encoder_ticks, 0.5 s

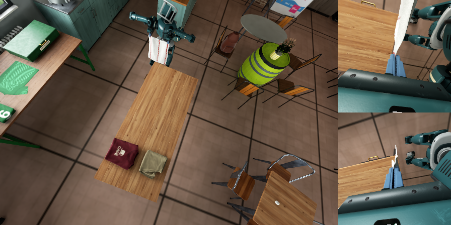R joints 126 39 -83 111 -52 105 -11, 324 -134 1265, 0 0 -100, -100 0 0, 2. L joints 130 40 -89 111 129 -102 -14, 324 132 1264, 0 0 -100, -100 0 0, 2. Torso joints 456. Base. Camera 1858 484 2724, -37 1 -93, -35 93 15
3482,2496,1098,3312,1453,3248,1919,2,3530,2502,1039,3316,3520,883,1894,2,456,0,0,2048

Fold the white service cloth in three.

3482,2495,1098,3311,1453,3248,1919,1,3530,2503,1039,3317,3520,883,1894,1,456,-6,-35,2048
